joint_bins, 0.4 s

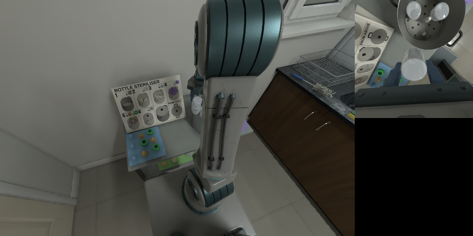R joints -6 10 -27 120 7 51 26, 432 -126 281, 0 1 -100, -77 -63 -1, 51. Torso joints 557. Base. Head -18 52. Camera -6 127 781, 58 -19 -79, -31 -95 0

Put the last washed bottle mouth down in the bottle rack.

147 145 117 127 143 117 114 91 128 128 128 128 128 128
